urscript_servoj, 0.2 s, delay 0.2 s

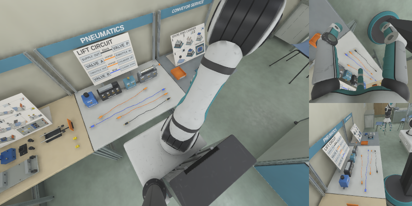R joints 63 17 119 0 44 -153, 264 -400 323, 0 0 -100, 0 100 0, 144, tips 0 -78 150, 77 -25 149, 47 65 149, -47 65 149, -77 -25 149. Torso joints 863. Base. Camera -3 150 971, 41 -26 -87, -53 -85 0
servoj([1.1000, 0.2900, 2.0785, -0.0003, 0.7737, -2.6706])
rq_move(23)
set_thumb([0.000, -0.078, 0.150])
set_index([0.077, -0.025, 0.149])
set_middle([0.047, 0.065, 0.149])
set_ring([-0.047, 0.065, 0.149])
set_little([-0.077, -0.025, 0.149])
set_torso([0.863])
set_base([0.000, 0.000, 0.0000])

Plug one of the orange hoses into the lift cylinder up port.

rq_move(128)
set_thumb([0.000, -0.032, 0.152])
set_index([0.050, -0.016, 0.153])
set_middle([0.030, 0.042, 0.153])
set_ring([-0.030, 0.042, 0.153])
set_little([-0.050, -0.016, 0.153])
set_base([0.000, 0.000, -0.0006])
